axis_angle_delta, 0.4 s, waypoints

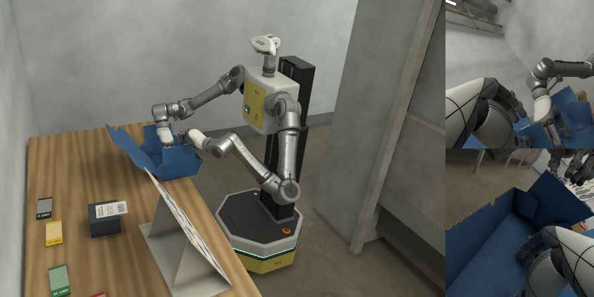R 580 -17 19, 5 1 -100, 0 100 1, 59, tips 12 13 134, 25 89 135, 6 88 135, -12 89 131. L 538 129 163, 33 -63 -71, -32 63 -71, 30, tips 15 -27 134, 25 -73 135, 7 -74 135, -11 -75 132. Base. Camera 1030 1543 1009, -38 -78 -50, -91 41 5

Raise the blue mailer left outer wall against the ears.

right position: 0.0 0.0 -0.9; rotation: -0.99 0.15 0.08 0.5; gripper: 6.1; thumb: 0.0 0.1 0.0; index: 0.0 0.5 0.0; middle: 0.0 0.1 0.0; ring: 0.0 0.0 0.0
left position: 0.2 -3.2 -0.9; rotation: -0.98 0.02 0.21 0.1; gripper: 2.9; thumb: 0.0 -0.1 0.0; index: 0.0 0.0 0.0; middle: 0.0 0.0 0.0; ring: 0.0 0.0 0.0
base: 0.0 0.0 0.0
